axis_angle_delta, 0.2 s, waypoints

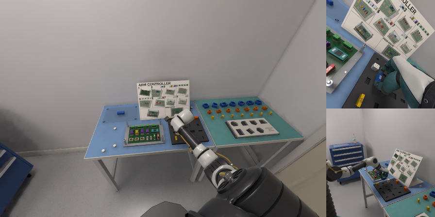R 494 -487 79, 1 1 -100, 86 -50 0, 12, tips 15 27 124, 15 64 125, 7 45 63, -10 42 56, -22 42 51. Base. Head -36 40. Camera 67 -55 761, 61 -45 -65, -59 -81 1

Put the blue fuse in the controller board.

position: 2.1 3.2 0.1; gripper: 0.0; thumb: 0.2 2.1 -0.7; index: 0.3 -2.0 -0.7; middle: 0.0 0.0 0.0; ring: 0.0 0.0 0.0; little: 0.1 0.0 0.1
base: 0.0 0.0 0.0
